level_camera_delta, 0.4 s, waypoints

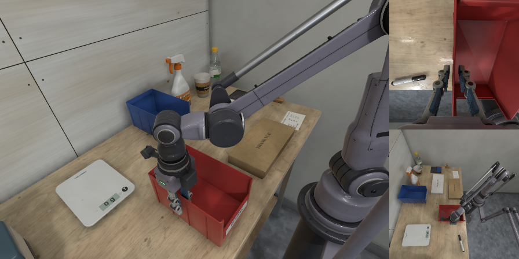R -62 459 304, 0 100 1, 63 -1 78, 20. Camera 552, -4 61 79, 100 6 0

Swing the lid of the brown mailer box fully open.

R499485500500500500516
